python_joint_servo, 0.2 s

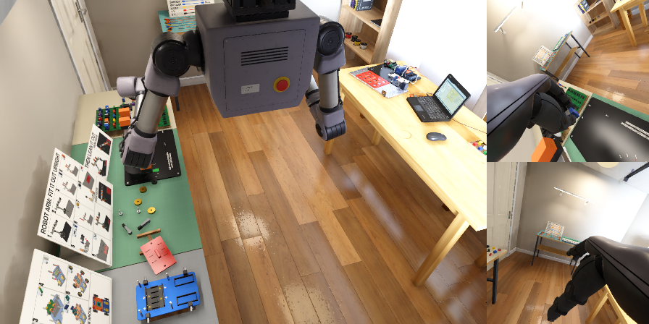R joints -8 14 136 10 -64 29, 473 -277 1246, 43 27 -86, 90 -22 38, 96, tips 15 -12 123, 26 105 124, 5 106 125, -16 106 122, -40 102 103. L joints -8 26 118 30 -64 -16, 460 344 1108, 16 9 -98, -89 43 -10, 6, tips 15 -37 124, 22 -59 125, 5 -58 125, -12 -42 56, -28 -40 51. Torso joints 795. Base. Camera -835 262 1947, 70 -19 -69, -27 -96 0
right.servo_j([-0.139, 0.245, 2.372, 0.174, -1.118, 0.503])
right.gripper.move(0.096)
right.move_thumb(0.015, -0.012, 0.123)
right.move_index(0.026, 0.105, 0.124)
right.move_middle(0.005, 0.106, 0.125)
right.move_ring(-0.016, 0.106, 0.122)
right.move_little(-0.040, 0.102, 0.103)
left.servo_j([-0.134, 0.462, 2.056, 0.522, -1.110, -0.281])
left.gripper.move(0.006)
left.move_thumb(0.015, -0.037, 0.124)
left.move_index(0.022, -0.059, 0.125)
left.move_middle(0.005, -0.058, 0.125)
left.move_ring(-0.012, -0.042, 0.056)
left.move_little(-0.028, -0.040, 0.051)
torso.move(0.795)
base.move(0.000, 0.000, 0.000)

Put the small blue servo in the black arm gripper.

right.servo_j([-0.138, 0.246, 2.372, 0.177, -1.118, 0.504])
left.servo_j([-0.009, 0.402, 1.914, 0.337, -1.059, -0.089])
left.gripper.move(0.000)
left.move_thumb(0.018, -0.061, 0.113)
left.move_index(0.021, -0.047, 0.120)
left.move_middle(0.005, -0.046, 0.119)
left.move_ring(-0.011, -0.041, 0.057)
left.move_little(-0.027, -0.040, 0.051)
